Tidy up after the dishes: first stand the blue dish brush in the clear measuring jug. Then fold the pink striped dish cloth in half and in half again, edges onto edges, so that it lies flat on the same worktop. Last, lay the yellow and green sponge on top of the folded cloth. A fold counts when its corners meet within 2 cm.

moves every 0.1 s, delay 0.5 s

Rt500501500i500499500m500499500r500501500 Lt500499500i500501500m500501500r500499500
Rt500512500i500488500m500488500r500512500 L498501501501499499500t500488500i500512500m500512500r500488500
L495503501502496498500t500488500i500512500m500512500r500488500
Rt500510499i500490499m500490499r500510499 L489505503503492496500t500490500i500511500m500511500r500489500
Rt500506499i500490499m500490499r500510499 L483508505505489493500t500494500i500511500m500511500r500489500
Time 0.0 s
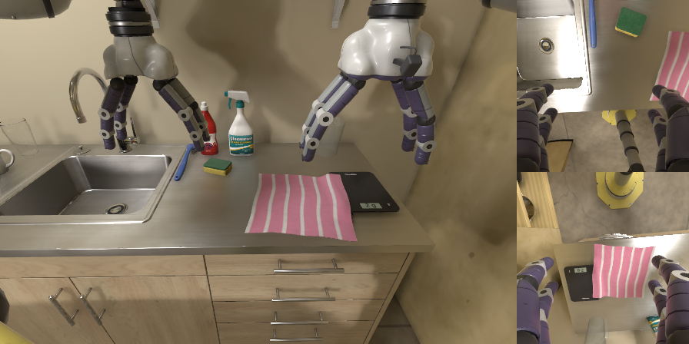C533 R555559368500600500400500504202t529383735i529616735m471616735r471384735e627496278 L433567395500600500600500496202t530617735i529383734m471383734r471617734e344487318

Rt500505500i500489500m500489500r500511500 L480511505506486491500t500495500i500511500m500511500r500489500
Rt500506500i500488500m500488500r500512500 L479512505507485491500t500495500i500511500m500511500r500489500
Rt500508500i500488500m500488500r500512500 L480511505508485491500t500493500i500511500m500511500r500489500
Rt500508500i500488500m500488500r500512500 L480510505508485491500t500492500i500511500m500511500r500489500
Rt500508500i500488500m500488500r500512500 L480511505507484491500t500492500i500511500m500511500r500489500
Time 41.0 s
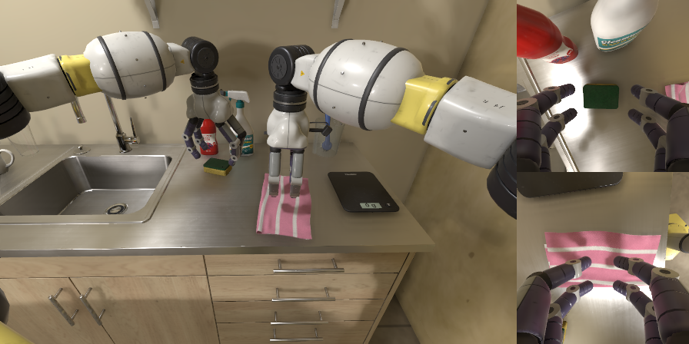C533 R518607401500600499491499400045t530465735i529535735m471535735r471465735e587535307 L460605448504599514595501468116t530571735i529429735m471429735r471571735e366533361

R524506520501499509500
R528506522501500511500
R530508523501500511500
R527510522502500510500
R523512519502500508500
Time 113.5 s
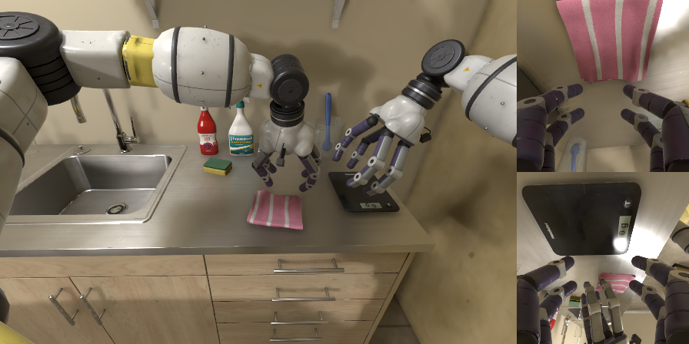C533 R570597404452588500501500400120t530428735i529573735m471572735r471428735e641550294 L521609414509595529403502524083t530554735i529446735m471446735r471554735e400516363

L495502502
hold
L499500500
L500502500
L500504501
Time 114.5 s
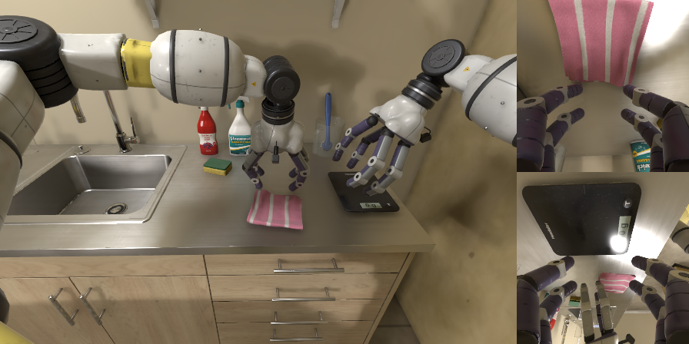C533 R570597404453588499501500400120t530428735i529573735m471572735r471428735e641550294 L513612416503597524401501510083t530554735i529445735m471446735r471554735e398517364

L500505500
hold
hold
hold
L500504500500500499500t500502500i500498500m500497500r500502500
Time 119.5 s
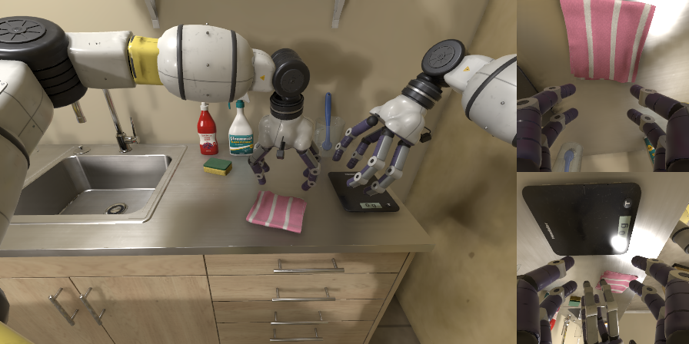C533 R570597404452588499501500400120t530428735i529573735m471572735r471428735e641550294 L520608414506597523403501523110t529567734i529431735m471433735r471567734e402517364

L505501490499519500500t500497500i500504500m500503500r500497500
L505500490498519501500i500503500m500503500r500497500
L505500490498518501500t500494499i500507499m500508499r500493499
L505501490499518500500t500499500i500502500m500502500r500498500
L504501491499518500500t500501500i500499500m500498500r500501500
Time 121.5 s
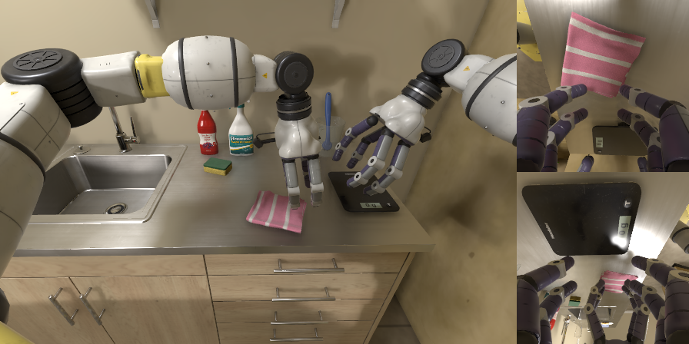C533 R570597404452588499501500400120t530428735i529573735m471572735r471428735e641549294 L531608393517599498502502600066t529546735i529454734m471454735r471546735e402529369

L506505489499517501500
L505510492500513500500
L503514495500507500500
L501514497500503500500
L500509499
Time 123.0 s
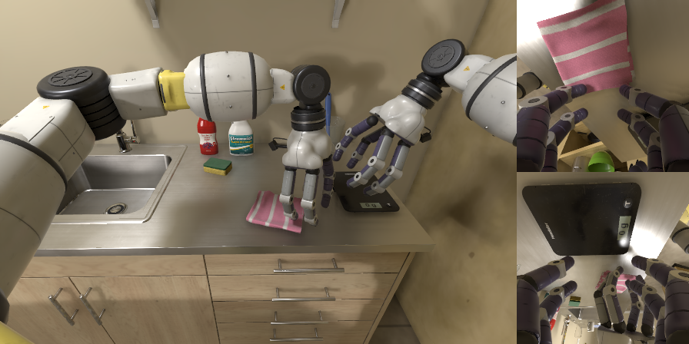C533 R570597404453588499501500400120t530428735i529573735m471572735r471428735e641549294 L536615383511599488552505585066t529546735i529454734m471454735r471546735e411537371

L500505499498499500500t500503500
L500505498499498500500t500505501i500497500m500497500r500503500
L500504498499497500500t500506501
L501504498498497500500t501507501i500496500m500497500r500503500
L500504498498497500500m500498500r500502500
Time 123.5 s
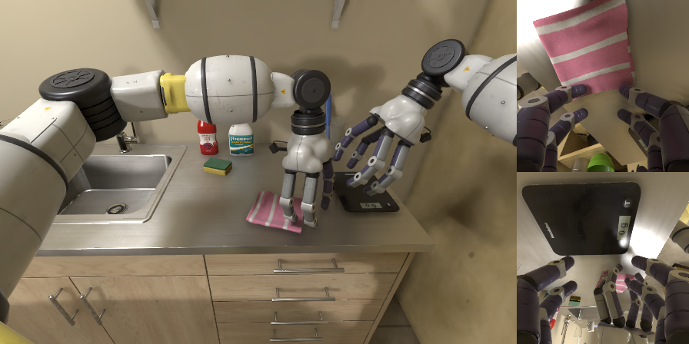C533 R570597404453588500501500400120t530428735i529573735m471572735r471428735e641549294 L536617384510599489552504585066t529545734i529454734m471454735r471546735e411538372

Li500497501
L500504500498498500500t500505502i500498501
L500504500498499500500
hold
Lt500505501
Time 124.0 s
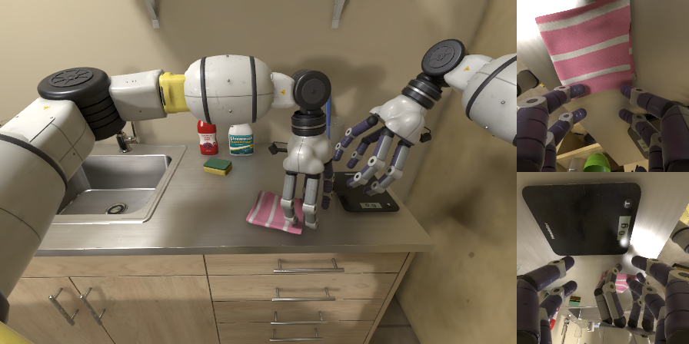C533 R570597404453588499501500400120t530428735i529573735m471572735r471428735e641549294 L536617383511599490549504587073t530549734i529451734m471450735r471550735e411537372

hold
L499502501
L499498501e501499500
L500491501e501495499
L501483500i500501500e501492498
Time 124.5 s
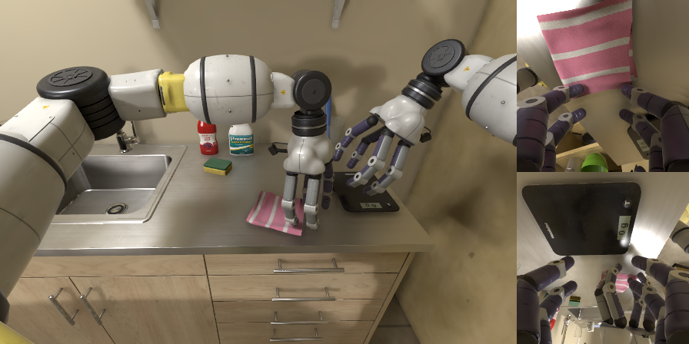C533 R570597404452588499501500400120t530428735i529573735m471572735r471428735e641549294 L536617383511599490547503588076t530550735i529449735m471450735r471550735e411537372

L501479500t500497500e500490497
L500481499t500496499
L500487500
L500491500
L500496500
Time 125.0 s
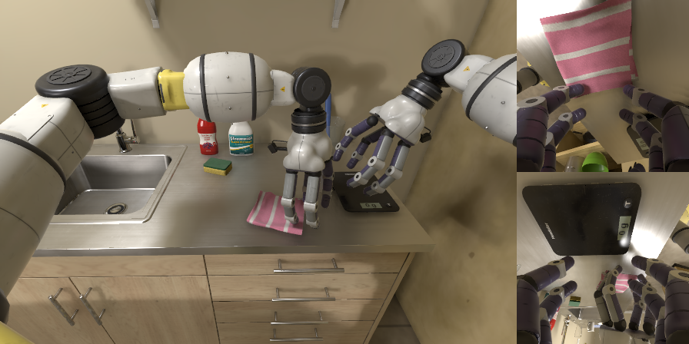C533 R570597404452588499501500400120t530428735i529573735m471572735r471428735e641549293 L536615383511599489547505588081t529555735i529448735m471450735r471550735e411536371

hold
hold
L499500502500502500500i500501500m500501500r500499500
L498500504501505500500t500497500i500506499m500505499r500495499
L496500508502509501500i500503500m500502500r500498500
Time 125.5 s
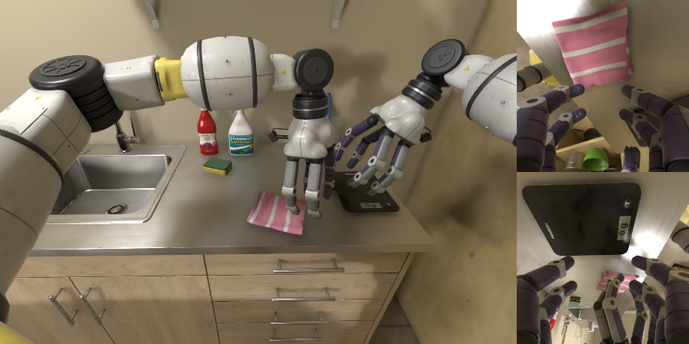C533 R570597404452588499501500400120t530428735i529573735m471572735r471428735e641549294 L536607382511599488547505588076t529551735i529449735m471450735r471550735e411532370

L495501511503513502500t500497499i500505499m500504499r500496499
L494501514504516502500t500499500i500499500m500499500r500501500
L494501515505517502500i500499500
L493500515505517502500
L493500514505518502500
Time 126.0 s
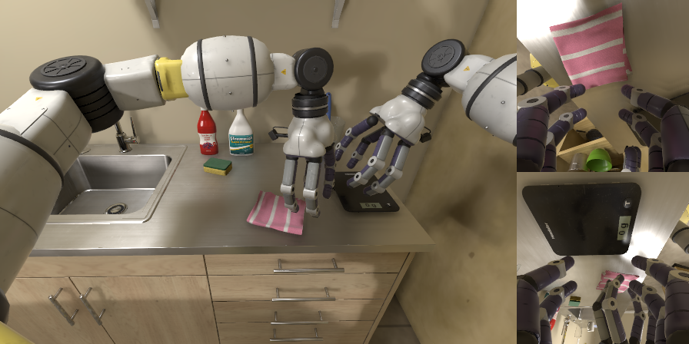C533 R570597404453588499501500400120t530428735i529573735m471572735r471428735e641549294 L536607384511599489551504586071t529549735i529452735m471452734r471548734e411532370

L493500514505518502500
L494501514505518502500
L494501514505518502500
L494501514505517502500
L493500513505517502500
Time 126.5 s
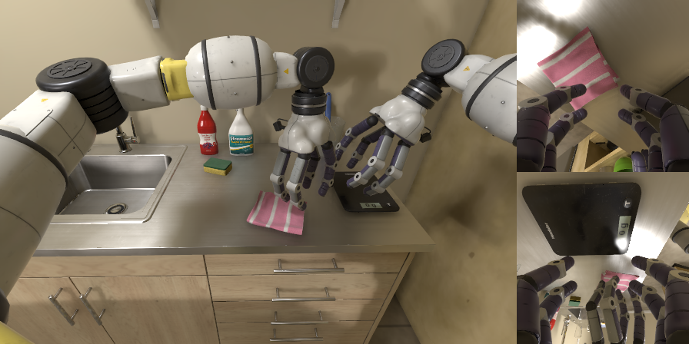C533 R570597404453588499501500400120t530428735i529573735m471572735r471428735e641549294 L532607391505600493575501566069t529547734i529453735m471452734r471548734e413533370

L493500513505517502500
L493500513505517502500
L493501514505517502500e496496499
L493501515505518502500
L492500515505518502500
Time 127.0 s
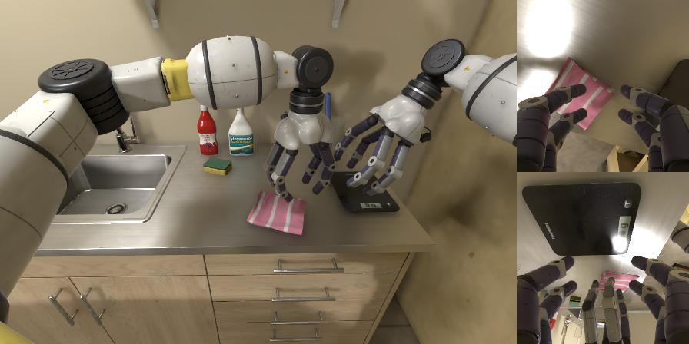C533 R570597404453588499501500400120t530428735i529573735m471572735r471428735e641549293 L528607399500600501593500536069t529547734i529453735m471452734r471548734e414534371

L492501515505517502500
L493503514504517502500
L495508510503513501500
L496512508503509500500
L497512504502504500500
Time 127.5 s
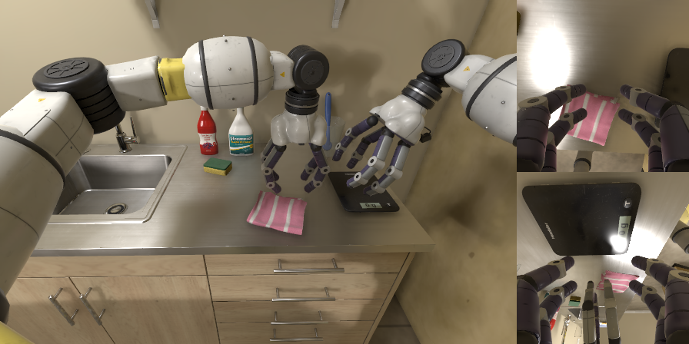C533 R570597404452588499501500400120t530428735i529573735m471572735r471428735e641549294 L524608407498600509600501503069t529547734i529453735m471452734r471548734e412533370

L499508501
L501504500
hold
L500500500
hold
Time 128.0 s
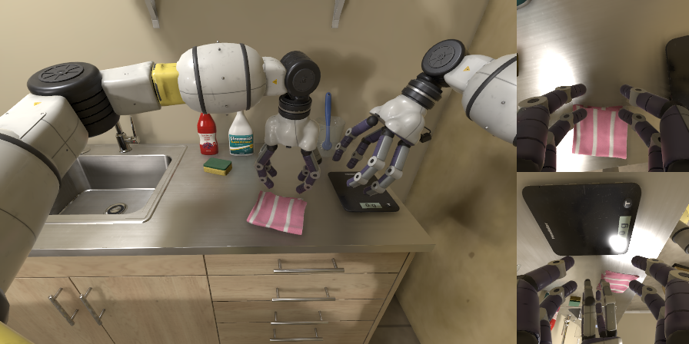C533 R570597404453588500501500400120t530428735i529573735m471572735r471428735e641549293 L521611413499599515598504478069t529547734i529453735m471452734r471548734e408535371

hold
L500504500
L500508500
L500510500
L500509500
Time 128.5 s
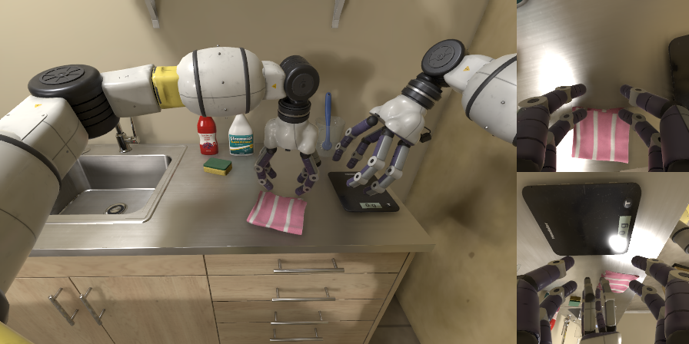C533 R570597404452588499501500400120t530428735i529573735m471572735r471428735e641549294 L521613414499599516598504478069t529547734i529453735m471452734r471548734e408536371

L500506499500500499500
L499504500t500502500i500498500m500498500r500502500
Lr500503501
L498502501500501500500t500504500i500496500m500496500r500505501
L497502501r500506501
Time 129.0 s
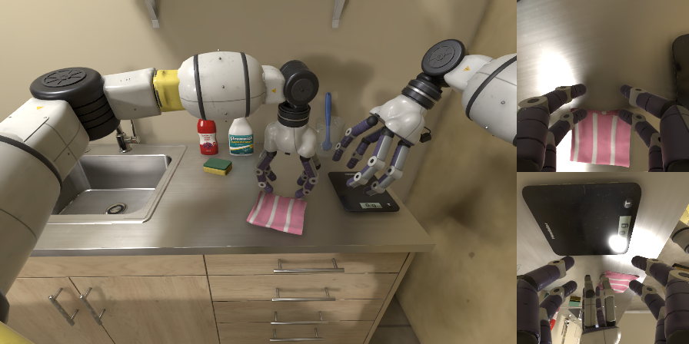C533 R570597404453588499501500400120t530428735i529573735m471572735r471428735e641549293 L521616414499599516598504478069t529547734i529453735m471452734r471548734e407537371

L497502502500502500500t500504500i500496500m500496500r500508501
L498503502i500497500r500507501
L498503501r500506501
Lr500506501
hold
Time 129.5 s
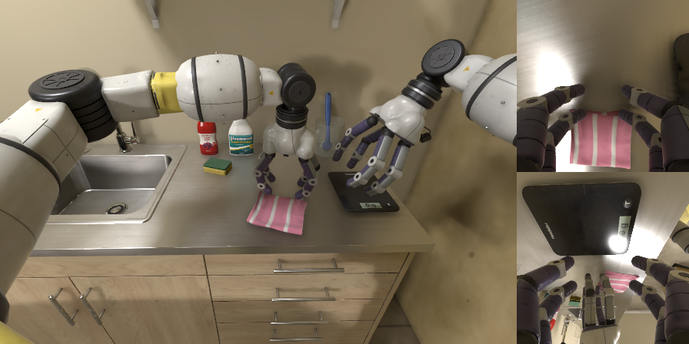C533 R570597404452588499501500400120t530428735i529573735m471572735r471428735e641549294 L520617414501599515597503478075t529551734i529450734m471450734r471549734e406539372

hold
hold
L500504501500501500500t500503500i500497500m500497500r500507501
L499504501
L498504501t500504500i500496500m500495500r500510501
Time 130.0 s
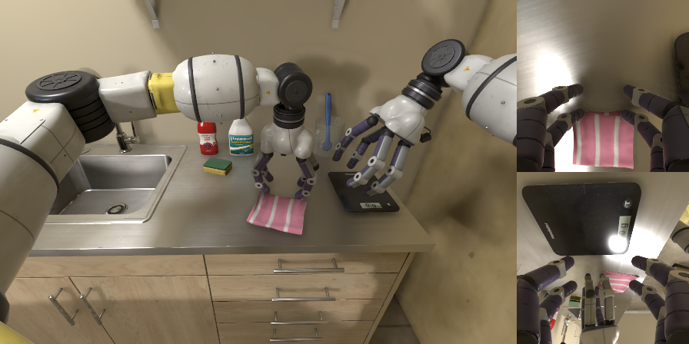C533 R570597404452588499501500400120t530428735i529573735m471572735r471428735e641549294 L520617414501599515597502476081t529553734i529447734m471447734r471554734e404539372

L498504501501501501500i500497500m500495500
L498504501m500495501r500509501
Lm500496501
Lm500499500
hold
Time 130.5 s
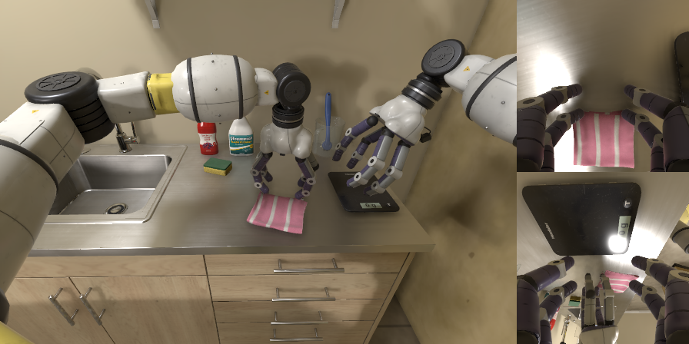C533 R570597404453588500501500400120t530428735i529573735m471572735r471428735e641549294 L519617414502599514597501475086t529556734i529444734m471445734r471556734e404539372

Lr500506502
Lr500505502
L500503500t500502500i500498500m500498500r500506501
L500501500m500499500r500506501
L501496500
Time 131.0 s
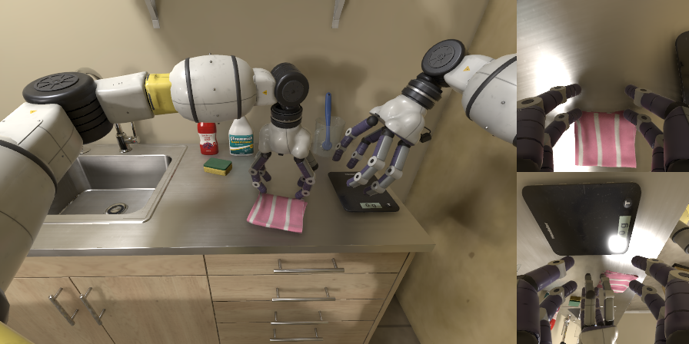C533 R570597404453588499501500400120t530428735i529573735m471572735r471428735e641549294 L519617415502599515597501474090t529558734i529442734m471441734r471560734e403540372

L502488499500498501500
L503481497500496500500t500494500i500506500m500506500r500496500
L505482492498491500500t500488500i500512500m500512500r500489499e507487497
L507490487496486499500t500489500m500512500r500489499
L509496487496483499500t500495500i500505500m500505500r500488499
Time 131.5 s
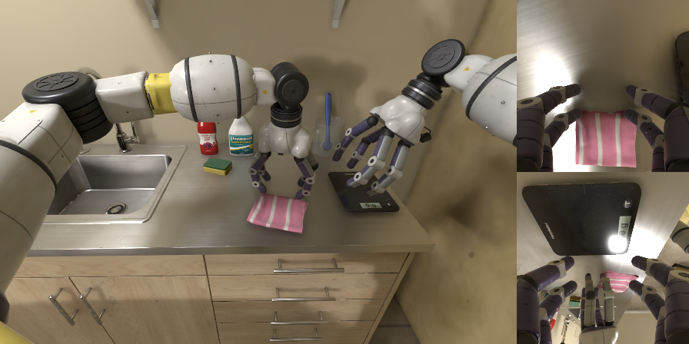C533 R570597404453588499501500400120t530428735i529573735m471572735r471428735e641549294 L519617414502599515597501474093t529560734i529441734m471440734r471563735e403539372

L509500487496482499500i500501500m500501500r500498500
L509499486495483499500t500496499i500506499m500505499r500495499
L509499486495483499500t500499500i500501500m500501500r500499500
L508499487495483499500t500497499i500504499m500505499r500494499
L508500486495483499500t500501501i500498501m500499501r500497501
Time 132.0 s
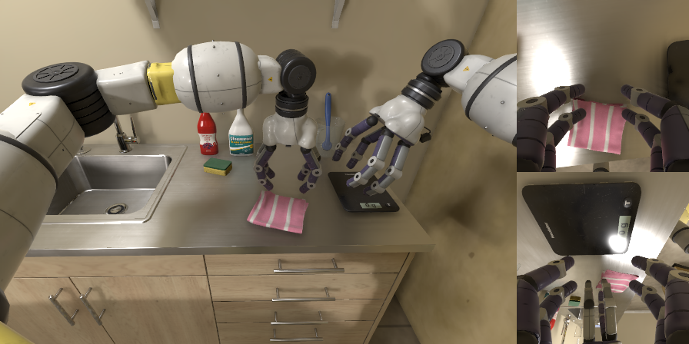C533 R570597404453588499501500400120t530428735i529573735m471572735r471428735e641549294 L521610410501599511600500490072t529548734i529451734m471451734r471555735e406535371

L508499487496484499500
L508499487496484499500
L508499487495483498500
L508499486495483498500
L508499487495483498500
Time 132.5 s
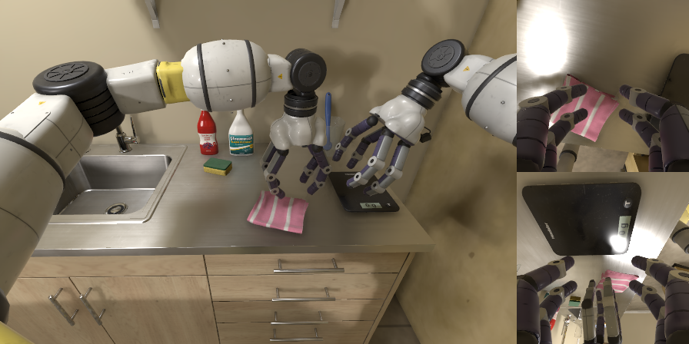C533 R570597404453588499501500400120t530428735i529573735m471572735r471428735e641549294 L526609403501600503597498525065t529546734i529455734m471455734r471548734e411535371

L509499486495484498500e501496499
L508499486495483499500e501497499
L508499486495483499500
L508500486495483498500
L508501487495484498500
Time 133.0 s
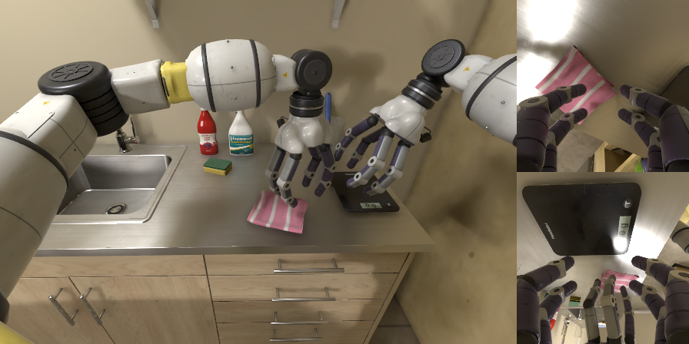C533 R570597404453588499501500400120t530428735i529573735m471572735r471428735e641549293 L531609395503600497584499554069t529547735i529453735m471453735r471547735e413535371

L506504488496487499500
L505508491497491499500
L503510496
L500508499499499499500
hold
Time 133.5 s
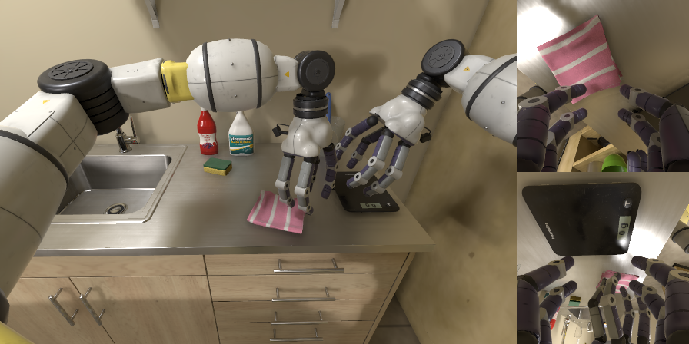C533 R570597404452588499501500400120t530428735i529573735m471572735r471428735e641549293 L535609387508599490562503579069t529547735i529453735m471453735r471547735e414534371

hold
hold
L501505499500502500500
L502510497501504500500
L502512497501503499500
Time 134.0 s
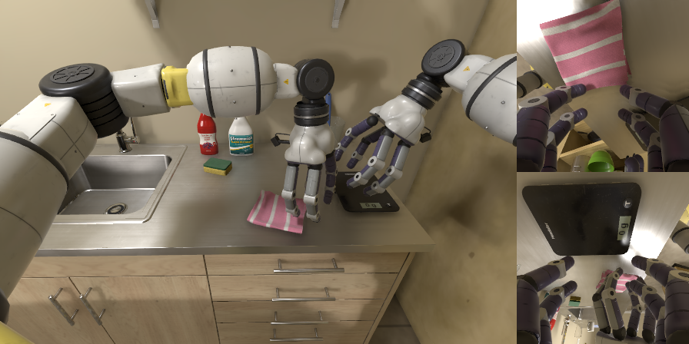C533 R570597404452588499501500400120t530428735i529573735m471572735r471428735e641549293 L537612384511599488552505585069t529547735i529453735m471453735r471547735e413536371

L500510499501501499500
L499509501501500499500
L500507500501500499500t500501500i500499500m500499500r500501500
L500505499501499500500
L500505498500498500500t500503500i500498500m500498500r500502500
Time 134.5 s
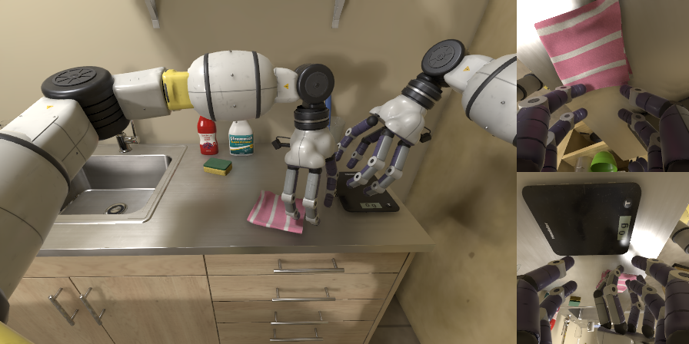C533 R570597404453588499501500400120t530428735i529573735m471572735r471428735e641549293 L538615383511599488555504583069t529547735i529453735m471453735r471547735e413537371

L501504498500497500500t500503500m500498500
Lt500503500i500497501
L500504499499498499500t500503500i500496501
L500504499499499499500
Li500495501
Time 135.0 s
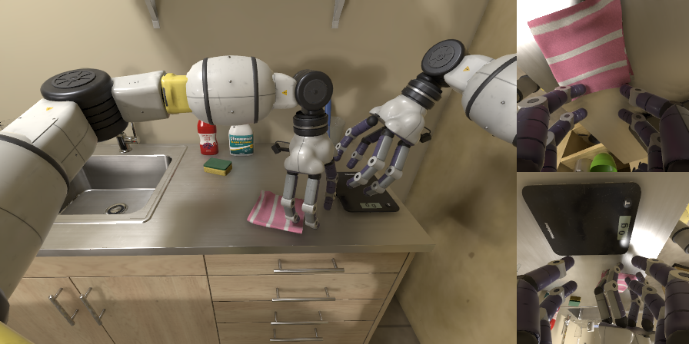C533 R570597404453588499501500400120t530428735i529573735m471572735r471428735e641549294 L538617383511599490555502584069t529547735i529453734m471452735r471548735e412538372

hold
Lt500503500i500492501m500498499r500502499
L500504499499499499500t500504501m500498500
L501504499499497500500t500505501i500490501m500497500r500503500
L501504499499497500500t500505501
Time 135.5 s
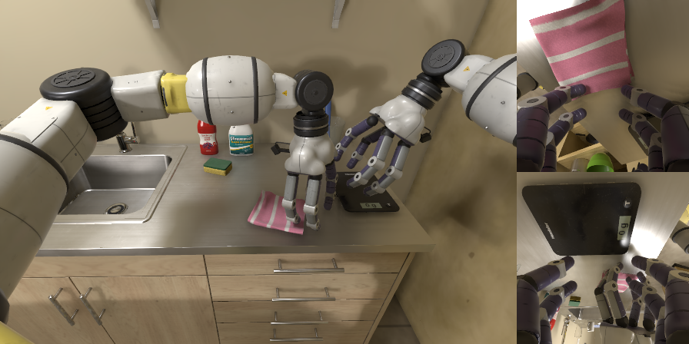C533 R570597404453588499501500400120t530428735i529573735m471572735r471428735e641549294 L538617383512599491552502585071t529550734i529453734m471451735r471549735e412538372

L500504498499498500500i500494501
L500504499499498499500t500505501r500501500
hold
Li500498501
Li500499501
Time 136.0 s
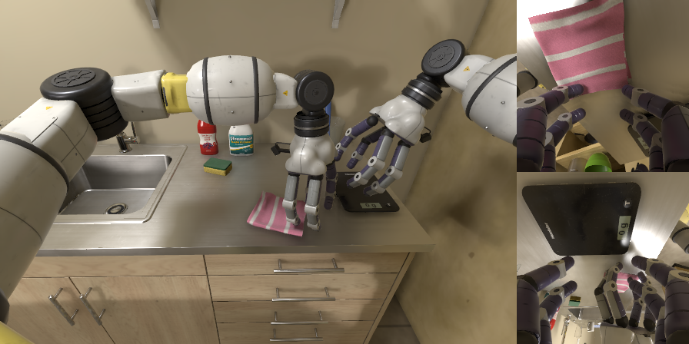C533 R570597404453588499501500400120t530428735i529573735m471572735r471428735e641549294 L538617383511599491550502587080t529552734i529446734m471449735r471552735e412538372

Li500500501
L500502500t501503500i500500501
L500498500i500501501
L500490500t501501500
L500481500t500497500i500504499m500503500r500496499
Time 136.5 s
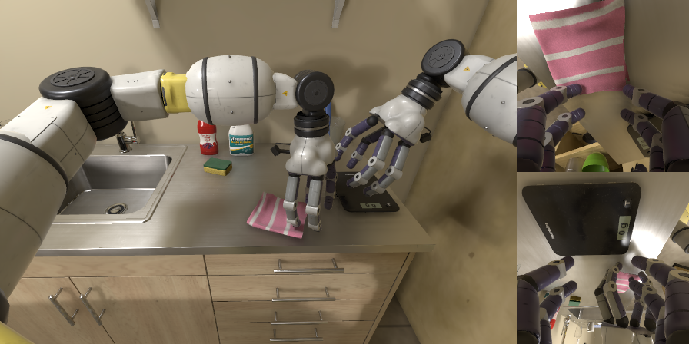C533 R570597404453588499501500400120t530428735i529573735m471572735r471428735e641549294 L538617382512599491548502588084t529553735i529444735m471448734r471553735e412537372

L500477500t499494499i500508498m500508499r500492499e501487497
L501479500t499498500i500501499m500499500r500501500e503488497
L501485500e501490497
L500491500e501494498
L500495500i500499500e501497499
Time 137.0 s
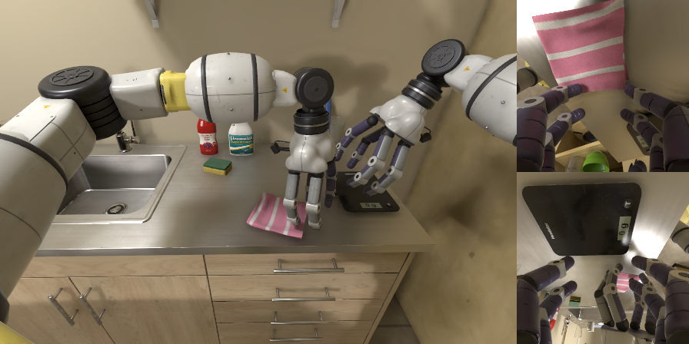C533 R570597404452588499501500400120t530428735i529573735m471572735r471428735e641549293 L538615382512599490548503588085t530556735i529445736m471448735r471553735e412537371

L500499500e500500500
Le501502501
hold
hold
L500503499500501500500t500495500i500505500m500505500r500495500
